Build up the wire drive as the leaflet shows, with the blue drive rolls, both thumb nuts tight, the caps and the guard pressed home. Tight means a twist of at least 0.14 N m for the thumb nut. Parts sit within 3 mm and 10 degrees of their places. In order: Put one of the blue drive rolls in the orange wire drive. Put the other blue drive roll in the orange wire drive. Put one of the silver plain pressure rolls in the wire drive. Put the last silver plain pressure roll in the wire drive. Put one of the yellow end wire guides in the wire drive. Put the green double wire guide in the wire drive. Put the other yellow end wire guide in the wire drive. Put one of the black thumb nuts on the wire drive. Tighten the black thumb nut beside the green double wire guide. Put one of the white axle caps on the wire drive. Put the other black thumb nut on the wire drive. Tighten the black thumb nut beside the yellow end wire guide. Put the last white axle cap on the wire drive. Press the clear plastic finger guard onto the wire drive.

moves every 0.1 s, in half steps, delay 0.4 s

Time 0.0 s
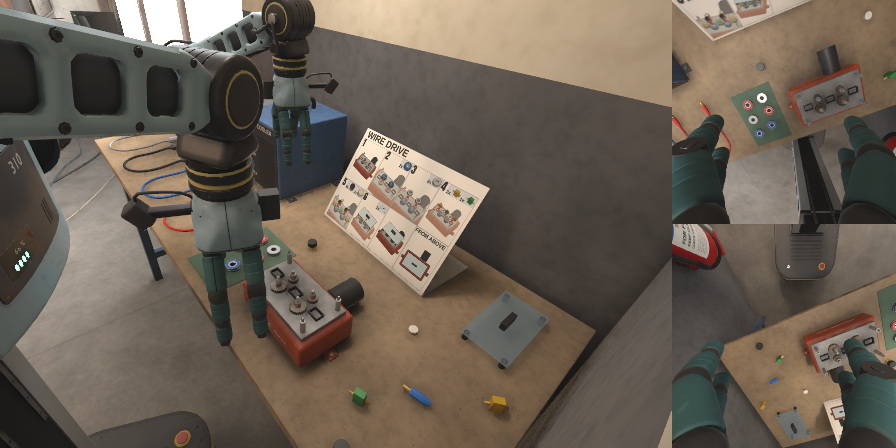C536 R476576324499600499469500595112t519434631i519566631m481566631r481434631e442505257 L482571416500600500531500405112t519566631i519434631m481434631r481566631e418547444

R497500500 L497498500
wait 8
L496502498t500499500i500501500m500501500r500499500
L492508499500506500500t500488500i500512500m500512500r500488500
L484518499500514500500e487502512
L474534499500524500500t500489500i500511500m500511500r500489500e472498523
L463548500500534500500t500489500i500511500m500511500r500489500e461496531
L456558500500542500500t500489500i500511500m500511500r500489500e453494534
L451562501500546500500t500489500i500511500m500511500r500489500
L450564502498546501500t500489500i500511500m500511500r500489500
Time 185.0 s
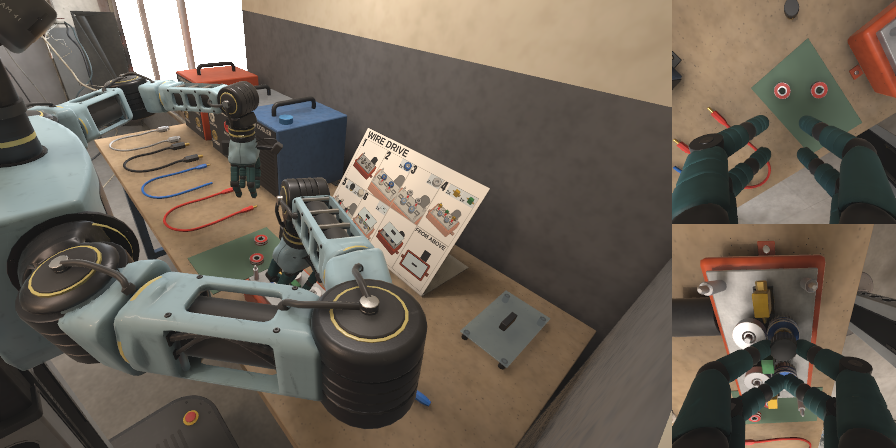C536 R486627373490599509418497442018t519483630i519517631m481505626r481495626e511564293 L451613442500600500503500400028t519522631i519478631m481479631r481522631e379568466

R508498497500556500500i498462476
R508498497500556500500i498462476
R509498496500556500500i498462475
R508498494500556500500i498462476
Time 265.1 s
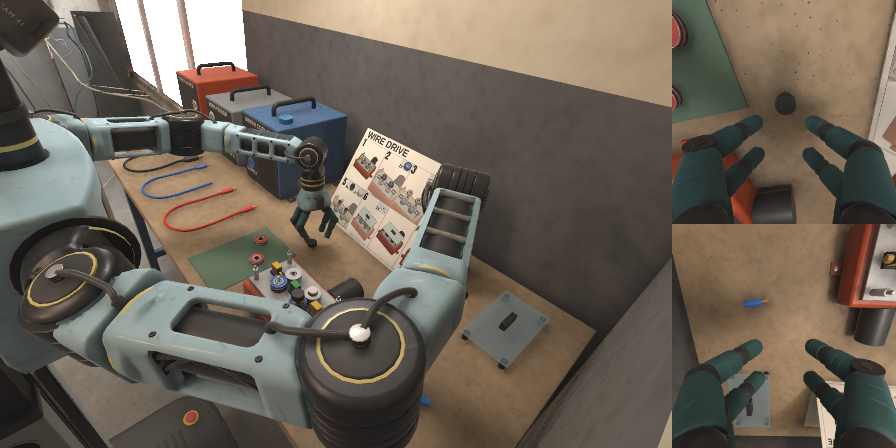C536 R546613355499600499432500573040t519472631i519528631m481528631r481472631e509562287 L494642435507599488588500547039t519528631i519472631m481472631r481528631e414582447

L500528500
L498530501
L497530502
L497526502
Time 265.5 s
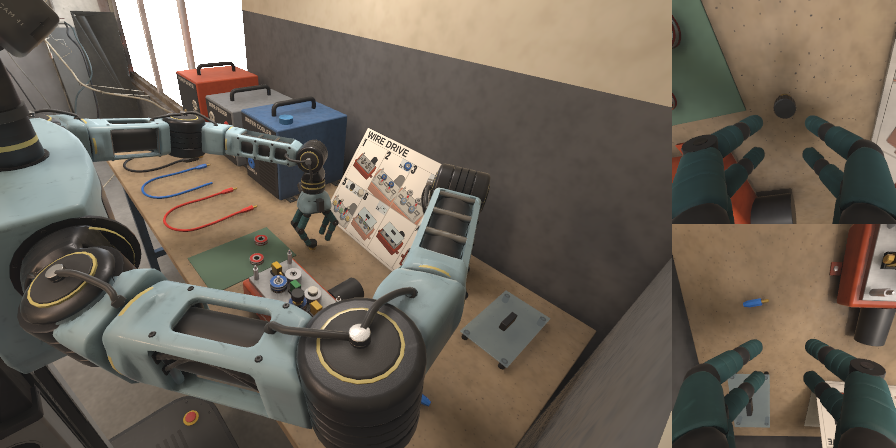C536 R546613355499600499432500573040t519472631i519528631m481528631r481472631e509562287 L495645436506599488588500547039t519528631i519472631m481472631r481528631e415583446

L496522501
L494516499
L494510499
hold
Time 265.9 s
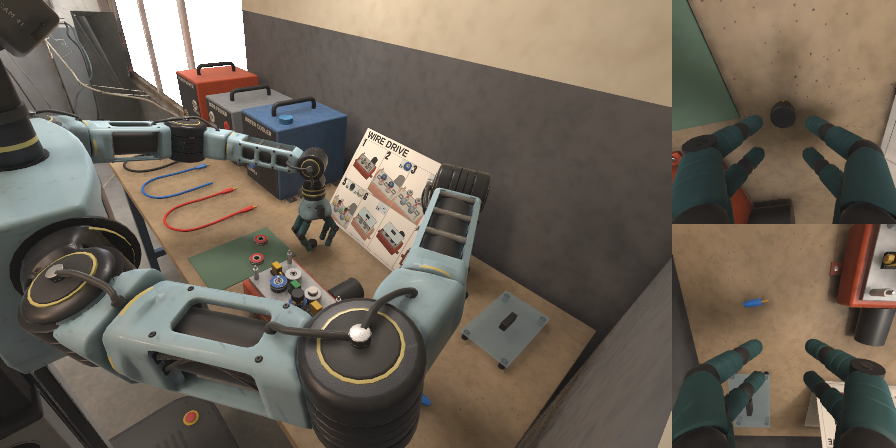C536 R546613355499600499432500573040t519472631i519528631m481528631r481472631e509562287 L495650436506599488588500547039t519528631i519472631m481472631r481528631e415585445

L497502500
hold
hold
hold
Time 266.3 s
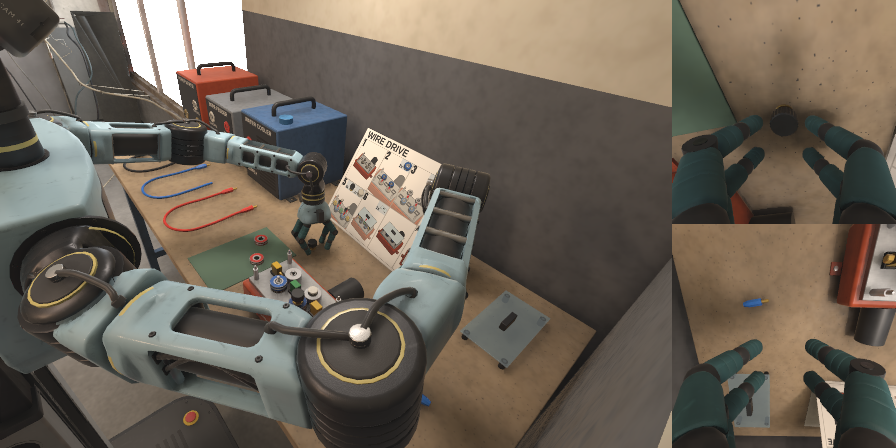C536 R546613355499600499432500573040t519472631i519528631m481528631r481472631e509562287 L495652436506599488588500547039t519528631i519472631m481472631r481528631e415586445

Lt500494500i500506500m500505500r500494500
Lt500488500i500512500m500512500r500488500
Lt500488500i500512500
Lt500493500i500511500m500511500r500490500
Lt500494497i500511496m500509496r500490496
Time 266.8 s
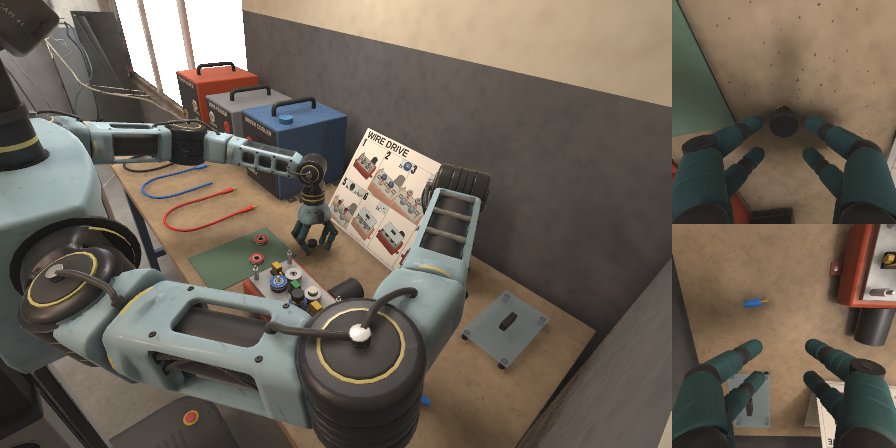C536 R546613355499600499432500573040t519472631i519528631m481528631r481472631e509562287 L495652436507599488588500547038t519527631i519473631m481472631r481527631e415586445

Lt500484492i500526487m500522489r500478488
Lt500475486i500537477m500531480r500469479
Lm500526483r500474483
Lt500474487i500538476m500523485
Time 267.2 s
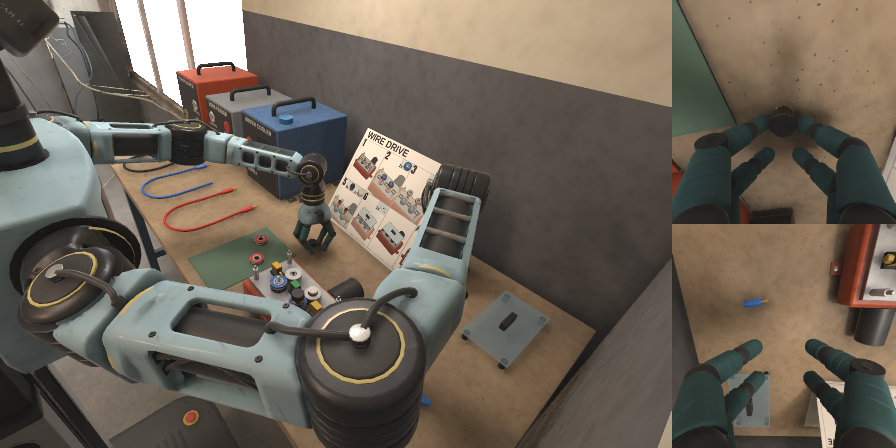C536 R546613355499600499432500573040t519472631i519528631m481528631r481472631e509562287 L495652436507599488588500547022t519518632i519480632m481484631r481516631e415586445

Lt500475488
Lr500478486
hold
hold
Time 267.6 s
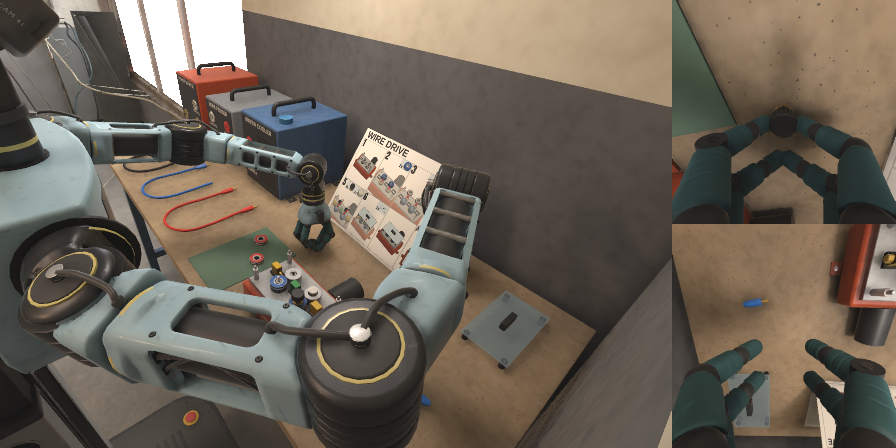C536 R546613355499600499432500573040t519472631i519528631m481528631r481472631e509562287 L495652436507599488588500547018t519516629i519482631m481495626r481505625e415586445

L496488501
L497474502
L496452501499498498500
L496434498
L493422493500494500500
L489416485500488500500
L486416481498480501500
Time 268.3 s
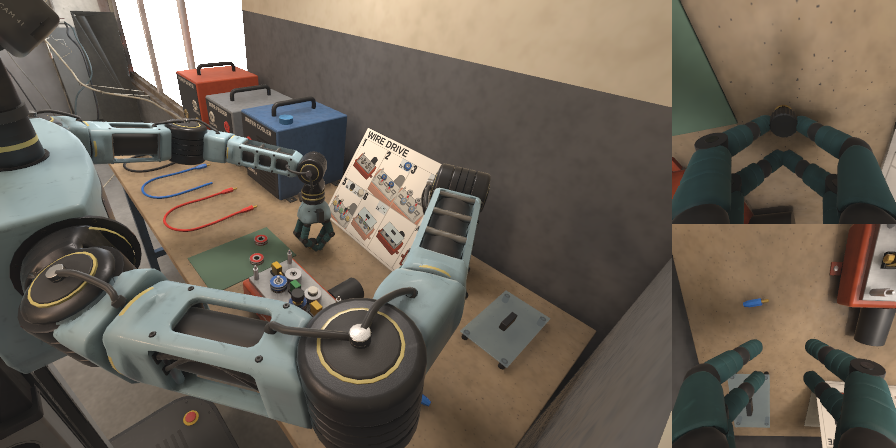C536 R546613355499600499432500573040t519472631i519528631m481528631r481472631e509562287 L495650436507599488588500547018t519516629i519482631m481494626r481504626e415585446

L486416478498476501500e494458512
L487416472498472501500
L488420467498470501500
L487432458500466500500
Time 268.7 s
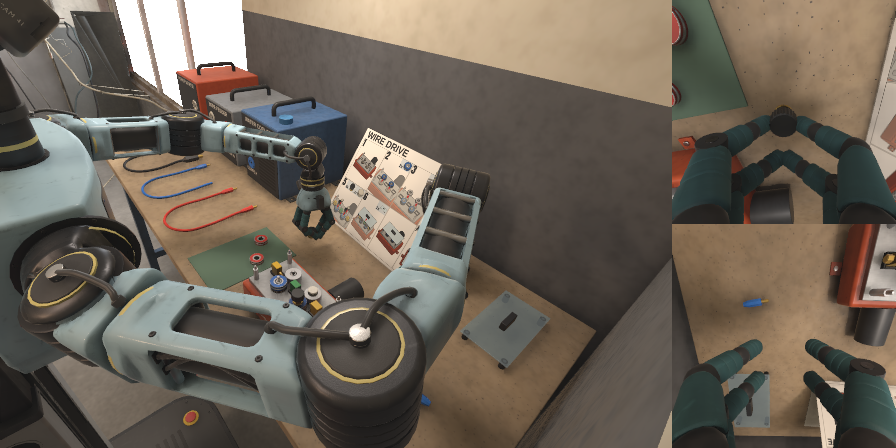C536 R546613355499600499432500573040t519472631i519528631m481528631r481472631e509562287 L494640435508599488587499549017t519516629i519482631m481494626r481504626e414581448

L485446449500462500500
L483462446500458500500
L483478443498458501500
L483486443498458501500
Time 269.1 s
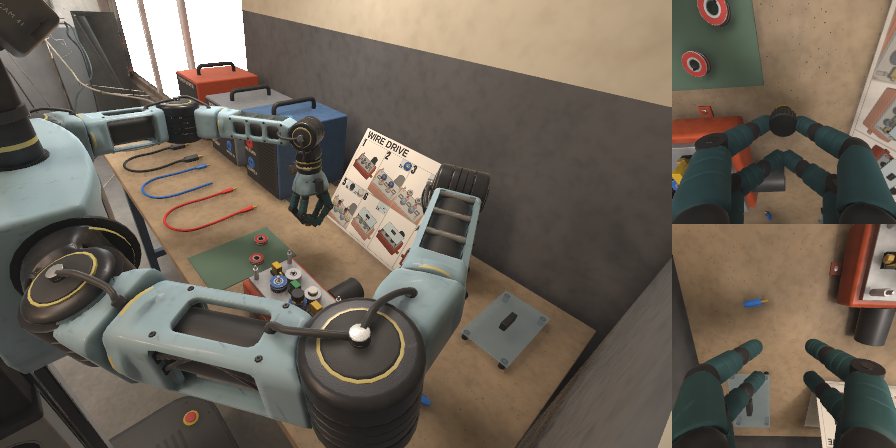C536 R546613355499600499432500573040t519472631i519528631m481528631r481472631e509562287 L493625430509599489577499564017t519516629i519482631m481494626r481504626e412573450

L482492441498458501500
L482494441498458501500
L482494441500458500500
L481494442500456500500t500477489i500539475r500477485
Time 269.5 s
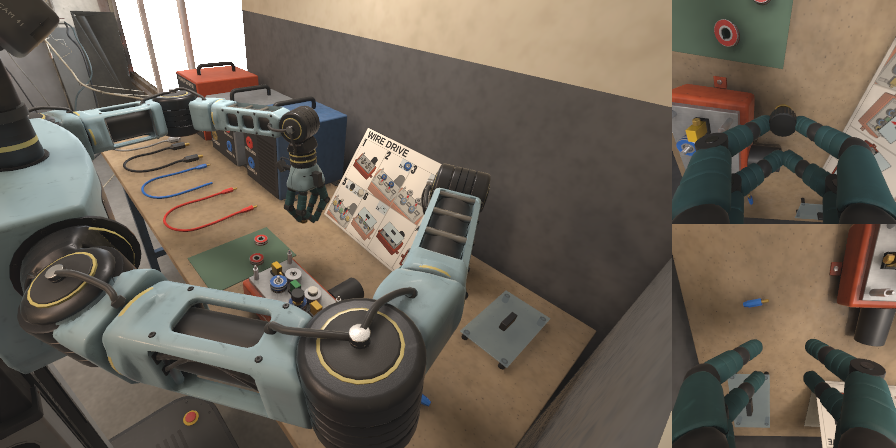C536 R546613355499600499432500573040t519472631i519528631m481528631r481472631e509562287 L491619421512599492561499580017t519516629i519482631m481494626r481504626e412570451

L481494442500456500500
L482494441498456501500
L485494442497458500500
L485494442499458498500
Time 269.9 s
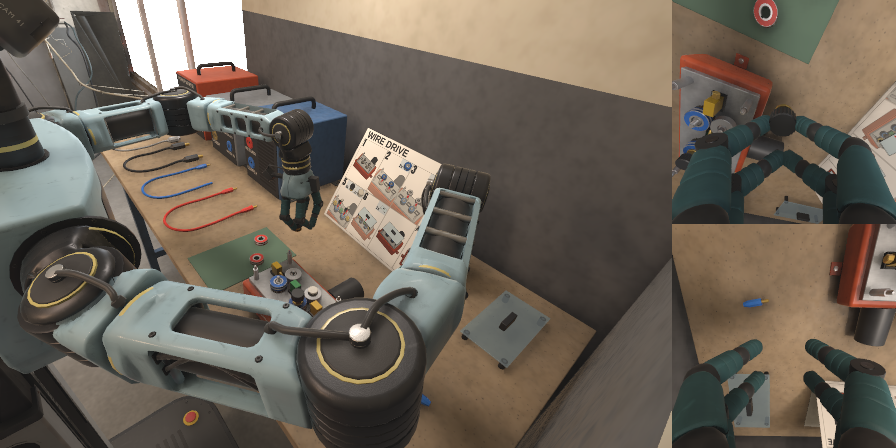C536 R546613355499600499432500573040t519472631i519528631m481528631r481472631e509562287 L489618413513599495543499590017t519515629i519482631m481494626r481504626e413570450

L485492442500458500500
L484494440500458500500
L484496437500458500500
L483504438500458500500
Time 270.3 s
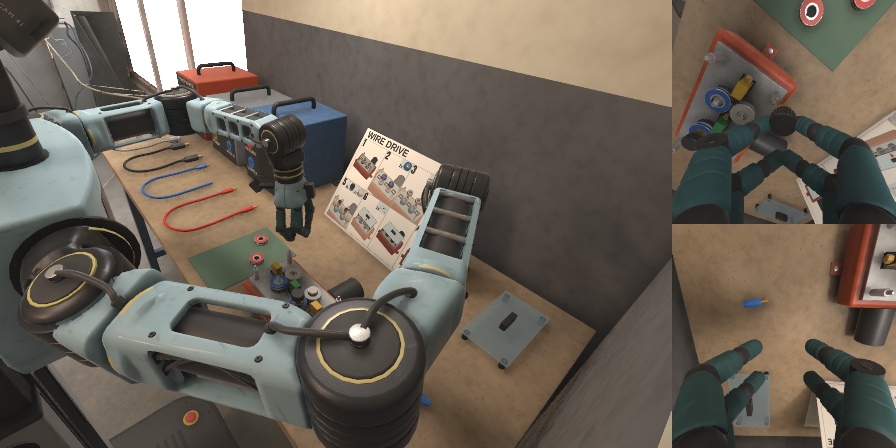C536 R546613355499600499432500573040t519472631i519528631m481528631r481472631e509562287 L486617403514599498517500599017t519516629i519483631m481494626r481504626e416568447

L483512438498458501500
L485522449497466500500
L486530461499474498500
L491530477
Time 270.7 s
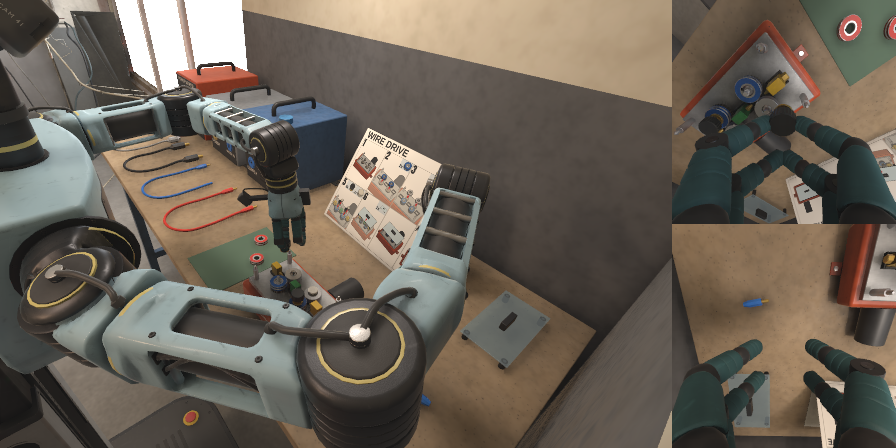C536 R546613355499600499432500573040t519472631i519528631m481528631r481472631e509562287 L484617393514599502493499600017t519516629i519483631m481494626r481504626e420567442

L493526487500492500500
L496516495
L497508500
hold
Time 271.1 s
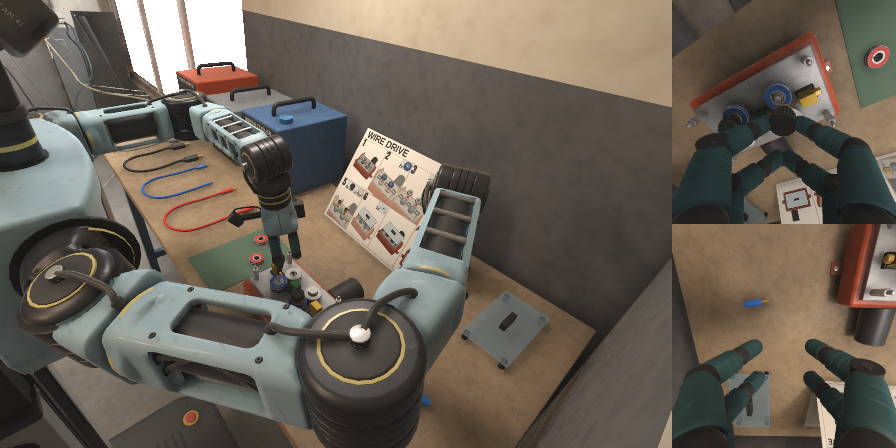C536 R546613354499600499432500573040t519472631i519528631m481528631r481472631e509562287 L483620386513599504476500597017t519516629i519483631m481494626r481504626e422568439

hold
hold
L498500501
L500504503
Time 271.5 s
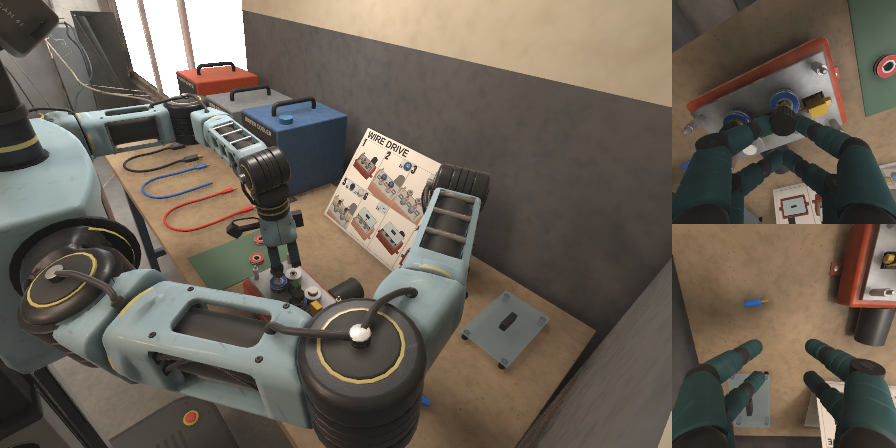C536 R546613355499600499432500573040t519472631i519528631m481528631r481472631e509562287 L482623384513599504472499596017t519516629i519483631m481494626r481504626e423570438

L500506503
L498508501
L497508502
L497506502
hold
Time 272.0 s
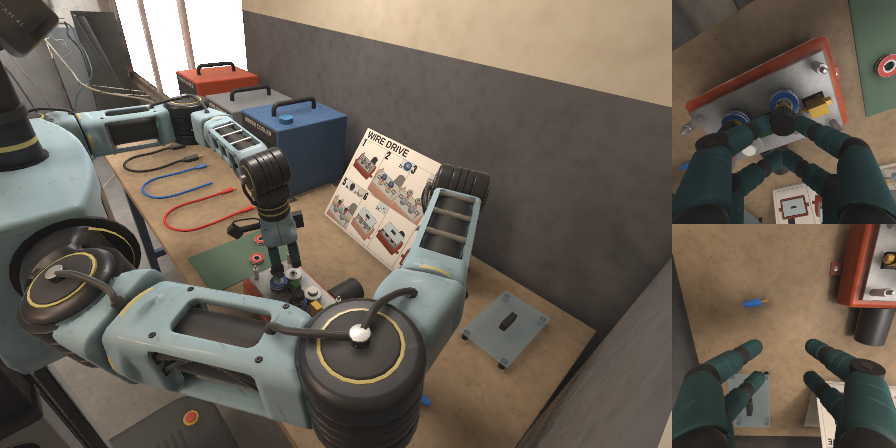C536 R546613355499600499432500573040t519472631i519528631m481528631r481472631e509562287 L482624384513599504472499596017t519516629i519483631m481494626r481504626e423570439

hold
Lt500477490i500539474
hold
hold
